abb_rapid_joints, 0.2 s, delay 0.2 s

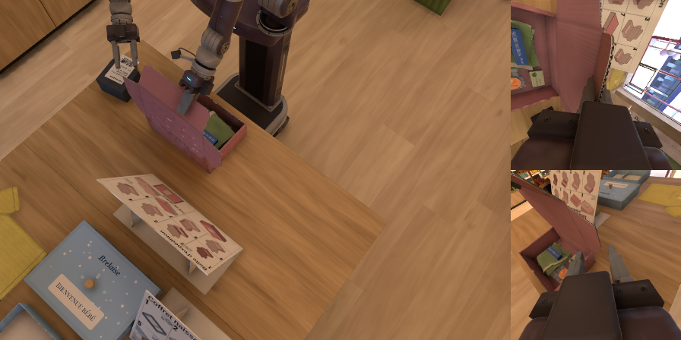R joints 13 31 29 119 -59 -64 2, 476 -108 234, 64 64 -42, 71 -70 0, 45. L joints 0 -4 41 110 0 -11 90, 506 191 309, 70 0 -72, 72 0 70, 10. Torso joints 809. Base. Camera 864 704 1355, -31 -20 -93, -63 78 4
T_ROB_R: MoveAbsJ [12.8,30.9,28.7,118.6,-58.7,-64.1,1.6], vmax, fine, tool0;
T_ROB_R: g_MoveTo 45.0;
T_ROB_L: MoveAbsJ [0.4,-4.0,40.6,110.3,-0.3,-11.3,90.1], vmax, fine, tool0;
T_ROB_L: g_MoveTo 9.6;
Set_torso [808.6];
Set_base [0.0,0.0,0.0];

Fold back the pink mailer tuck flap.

T_ROB_R: MoveAbsJ [12.8,30.9,28.8,118.7,-58.7,-64.2,1.5], vmax, fine, tool0;
T_ROB_L: MoveAbsJ [0.3,-4.2,40.8,110.6,-0.6,-12.2,90.6], vmax, fine, tool0;
T_ROB_L: g_MoveTo 5.8;
